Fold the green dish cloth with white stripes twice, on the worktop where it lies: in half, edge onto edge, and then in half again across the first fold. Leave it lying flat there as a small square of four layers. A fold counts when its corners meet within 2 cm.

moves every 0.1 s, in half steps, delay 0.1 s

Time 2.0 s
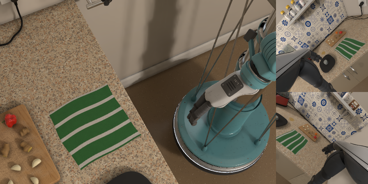C563 R502723441500600500412500453096t515488623i521606624m504606625e545677523 L556721355500600500588500547096t515512623i521394624m504394625e646698370

hold
R494494492t500506501i500494501m500494500 L489494500t500494501i500506501m500506500
R484484476t500511501i500489501m500488500 L469484500t500489501i500511501m500512500e465494490
R472472458500498500500t500511501i500488501m500488500 L443472500500498500500t500489501i500512501m500512500e441486472
R459462442t500512500i500488500m500488500 L424464500t500488500i500512500m500512500e422476456
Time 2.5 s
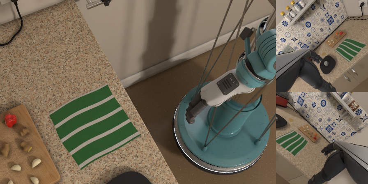C563 R499720436500600500412500453083t515498624i521595626m504596625e543677518 L550718356500600500588500547083t515502624i521405626m504404625e639697367

R455456435500498500500t500512500i500489500m500488500 L415458500500498500500t500488500i500511500m500512500e412466455
R453454434500498500500t500512500i500489500m500488500 L414456499500498500500t500488500i500511500m500512500e411458459
R455452435500496500500t500513500i500489500m500488500 L415456500t500487500i500511500m500512500e412452463
R455452435t500511500i500489500m500489500 L415456500501498501500t500489500i500511500m500511500e415446469
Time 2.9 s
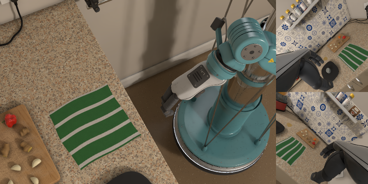C563 R490710422500600500413501451055t515512624i521581626m504582625e535674502 L532709355501600500587500549055t515488624i521419626m504418625e620688358

R455454432499498501500t500504500i500497500m500499500 L412456500501496501500t500496500i500503500m500501500e417438470
R455454432499498501500t501515498i500491499m500495499 L412456500t501485498i500509499m500505499e419430473
R456454434t500501500i500498500m500497500 L414456499t500499500i500502500m500502500e422434493
R455454435499498501500t500506499i500493499m500496499 L414454499499498501500t500494499i500507499m500504499e424438514
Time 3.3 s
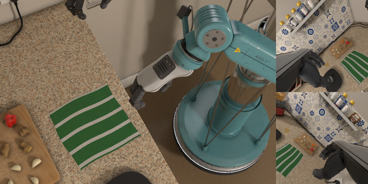C563 R481701408501600500414501450035t516524624i521572625m504575625e530667486 L514700354501600500586499550035t516476624i521428625m504425625e603675354

R455454435499498501500t499496500i500502500m500499500 L414456502t499504500i500498500m500501500
R455454435500498500500t500498500 L414456502500498503500t500503500
R462460442501498501500t500497501 L425462502501498501500t500503501
R472468455500498503500 L442470501
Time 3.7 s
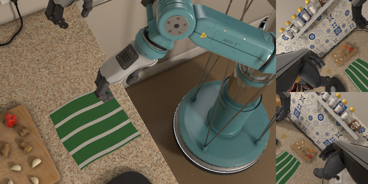C563 R471691393501600501415501448039t515520624i521574625m504574625e528656470 L495691354501600500585499552040t515480624i521426625m504426625e588660360

R482480473 L466482500e475460511
L487492501e492482500
hold
hold
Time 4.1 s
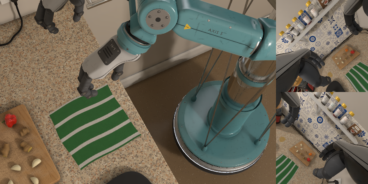C563 R469689391500600500415500448040t515520625i521574625m504574625e528652465 L492689354501600500585499552040t515480625i521426625m504426625e584655361

hold
hold
R500500500
R500502500 L500502500
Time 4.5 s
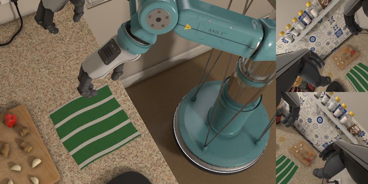C563 R469689391500600500415500448040t515520625i521574625m504574625e528653465 L492689354500600500585500552040t515480625i521426625m504426625e585655361

R500506500e501508499 L499508499e500508503
R500514500e503518497 L499516499e499518504
R500522500e503528497 L499522501e500526506
R499528499e504532496 L499528501e500532506
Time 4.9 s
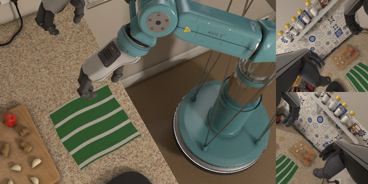C563 R469692391500600500415500448040t515520625i521574625m504574625e528656465 L492692354500600500585500552040t515480625i521426625m504426625e584658362

R499536499e503540494 L500534500e500540506
R500542500e503546497 L501542499e500546503
R500548500e503550497 L500548500e501550504
R500552500e504552499 L500554500e500550506
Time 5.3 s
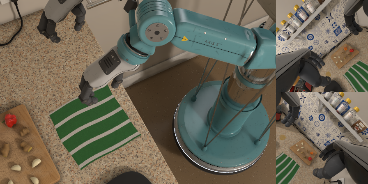C563 R469701391500600500415500448040t515520625i521574625m504574625e529665464 L492701354500600500585500552040t515480625i521426625m504426625e584667363

R500552500e503550497 L500552500e501548504
R500544500e501546499 L500544500e500546503
R500542500e501546499 L499542501e500546503
R500544500e501548499 L500544500e499546501
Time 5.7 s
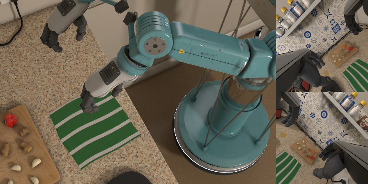C563 R469711391500600500415500448040t515520625i521574625m504574625e529675464 L492711354500600500585500552040t515480625i521426625m504426625e584677364

R500544500e501546499 L500544500e499546501
R500540500e500544497 L500540500e499544501
R500542500e500544497 L500542500e499546501
R500542500e500546497 L500542500e500546500
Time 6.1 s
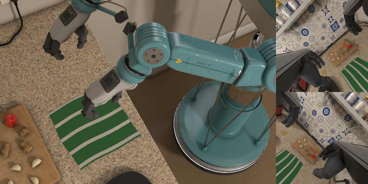C563 R469720391500600500415500448040t515520625i521574625m504574625e530685464 L492720354500600500585500552040t515480625i521426625m504426625e584687364

R500542500e499546499 L500542500e500546500
R501544499e499546499 L500542500e499546501
R500544500e499546499 L500542500e499546501
R500542500e499546499 L500542500e497546500
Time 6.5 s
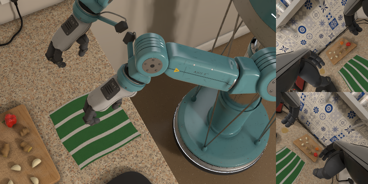C563 R469729391500600500415500448040t515520625i521574625m504574625e529695463 L492729354500600500585500552040t515480625i521426625m504426625e584697364

R500540500e499546499 L500540500e499546499
R500540500e499546499 L500542500e499546499
R500542500e499546499 L500542500e497546500
R500542500e499546499 L500542500e497546500
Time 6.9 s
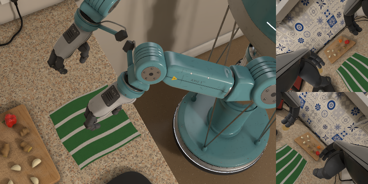C563 R469737391500600500415500448040t515520625i521574625m504574625e529705463 L492738354500600500585500552040t515480625i521426625m504426625e584706364

R500540500e499546499 L500540500e497546500
R500540500e499546499 L500540500e497546500
R500540500e497546500 L500540500e497546500
R500544500e497546500 L500544500e497548500
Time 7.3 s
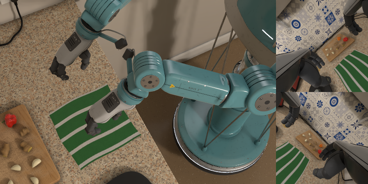C563 R469746391500600500415500448040t515520625i521574625m504574625e529714463 L492746354500600500585500552040t515480625i521426625m504426625e583716364

R499542501e497546500 L500544500e499548499
R500540500e497546497 L500540500e499546499
R500538500e497546497 L500538500e496546499
R501542499e497548497 L500540500e496548499
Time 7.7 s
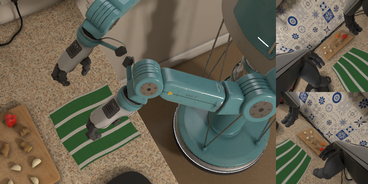C563 R469755391500600500415500448040t515520625i521574625m504574625e528724463 L492755354500600500585500552040t515480625i521426625m504426625e583726364

R500544500e496548499 L500542500e496550499
R500542500e496548499 L500544500e496550499
R499540501e496548499 L500542500e496548499
R500542500e497548497 L500540500e496548499
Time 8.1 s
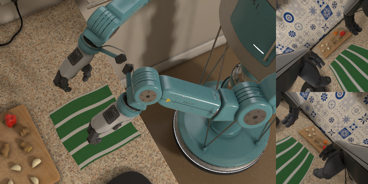C563 R469763391500600500415500448040t515520625i521574625m504574625e528735463 L492764354500600500585500552040t515480625i521426625m504426625e583736364

R500540500e496548499 L500538500e496548499
R501542499e496550499 L500542500e496550499
R500540500e496550499 L500542500e494550500
R500540500e497550497 L500540500e494550500
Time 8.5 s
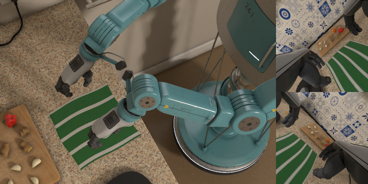C563 R469772391500600500415500448040t515520625i521574625m504574625e527745463 L492772354500600500585500552040t515480625i521426625m504426625e582747363

R500538500e496550496 L500538500e494550500
R500536500e494550497 L500536500e494550500
R500530500e493548496 L500530500e492548500
R500522500e493538496 L500522500e493538501
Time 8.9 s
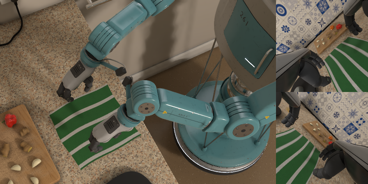C563 R469780391500600500415500448040t515520625i521574625m504574625e526756462 L492780354500600500585500552040t515480625i521426625m504426625e581757363

R500514500e499526496 L500514500e496526501
R500506500e501512496 L500508500e499512504
hold
L500502500
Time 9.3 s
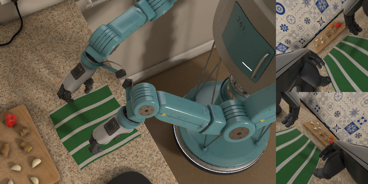C563 R469781391499600500415500448040t515520625i521574625m504574625e526759461 L492781354500600500585500552040t515480625i521426625m504426625e580761364

hold
hold
hold
R497514497 L497514497499498501500e504502490
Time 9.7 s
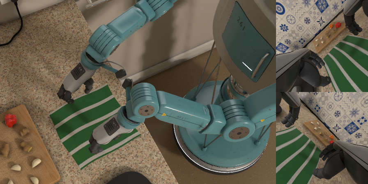C563 R469781391500600500415500448040t515520625i521574625m504574625e526759461 L492781354500600500585500552040t515480625i521426625m504426625e580761364

R496526496499498501500 L496526496497498503500e507504482
R496534496 L496532496e510504479
R496534499 L499532499e508502480
R499532499 L499532499e508504489
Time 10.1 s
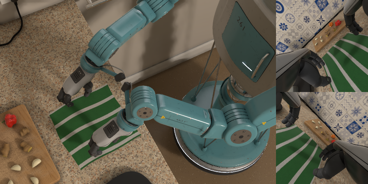C563 R468787390499600500415499447040t515520625i521574625m504574625e527761462 L491787354499600499585501553040t515480625i521426625m504426625e582761360

R500532500 L501532499
R500526500 L500526500
R500516500 L500518500
R500508500
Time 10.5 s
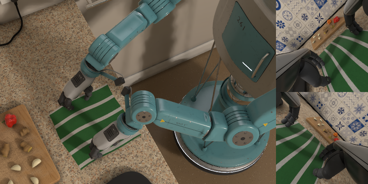C563 R468793390499600500415499447040t515520625i521574625m504574625e528763462 L491793353499600499585501553040t515480625i521426625m504426625e583763360

hold
hold
R500504500 L500504500
R500506500 L500506500
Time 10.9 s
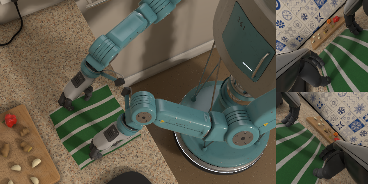C563 R468793390499600499415499447039t515520625i521574625m504574625e528763462 L491793353499600499585501553039t515480625i521426625m504426625e583763360

hold
hold
R500506500t500506499i500496500m500496500 Lt500494499i500504500m500504500
Rt500506500 L500506500t500494500
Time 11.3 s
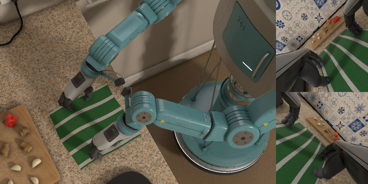C563 R468793390499600500415499447038t515520624i521573625m504573625e528763462 L491793353499600499585501553038t515480624i521427625m504426625e583763360

Ri500496500m500496500 Li500504500m500504500
Rt500504500i500496500m500496500 Lt500496500i500504500m500504500
Rt500504500i500496500m500496500 Lt500496500i500504500m500504500
Rt500505500i500496500m500496500 Lt500495500i500504500m500504500
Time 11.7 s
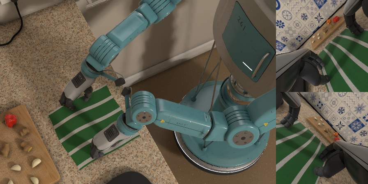C563 R469793390499600499415499447028t515525624i521568625m504568625e528763462 L491793354499600499585501553028t515475624i521432625m504432625e583763360

Ri500496500m500496500 Li500504500m500504500
Rt500505500i500496500m500496500 Lt501495500i500504500m500504500
Rt500505500i500496500m500496500 Lt501495500i500504500m500504500
Rt500505500i500496500m500496500 Lt500495500i500504500m500504500
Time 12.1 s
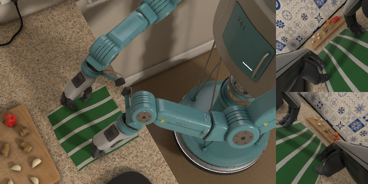C563 R469793390499600499415499447017t515530625i521563625m504563625e528763462 L491793354499600499585501553017t515469625i521437625m504437625e583763360

Rt500505500i500495500m500496500 Lt500495500i500504500m500504500
Rt500506500i500495500m500496500 Lt500495500i500505500m500504500
Rt500506500i500495500m500496500 Lt500495500i500505500m500504500
Rt501506499i500495500m500496500 Lt500495500i500505500m500504500
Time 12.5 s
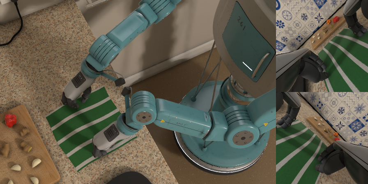C563 R469793390499600499415499447008t515535625i521558625m504558625e528763462 L491793354499600499585501553008t515465625i521442625m504441625e583763360

Rt501506499i500495500m500496500 Lt500494500i500505500m500504500
Rt500506500i500495500m500495500 Lt500494500i500505500m500504500
Rt500504500i500494500m500495500 Lt500494500i500505500m500505500
Rt500504500i500494499m500495500 Lt501493499i500506499m500505500
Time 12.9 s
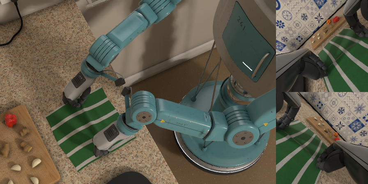C563 R469793390499600499415499447000t515541625i521552626m504552625e528763462 L491793354499600499585502553000t515460625i521447626m504447625e583763360

Rt500506500i500494499m500495500 Li500506498m500505500
Rm500495500 Lm500505500
Ri500498499m500498500 Lt501496498i500502499m500501499
Rt501509497i499494498m500496499 Lt501491497i499505498m500502498
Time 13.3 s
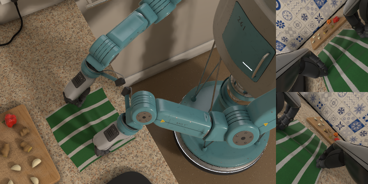C563 R469792390499600499415499447000t515541626i522550626m504549626e528763462 L491793354499600499585502553000t515459625i521450625m504450626e583763360

Rt501512496i499492497m500496498 Lt501491497i499505499
hold
hold
hold
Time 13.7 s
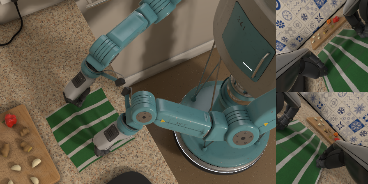C563 R469793390499600499415499447000t514542625i522549625m504548625e528763462 L491793354499600499585502553000t514458625i521450626m504449625e583763360

hold
hold
R499506501t501510497i498494498 L500504497t501493498i499504498m500502499
Rt501502499i499501500m500504500 Lt501500499i500498500m500496500
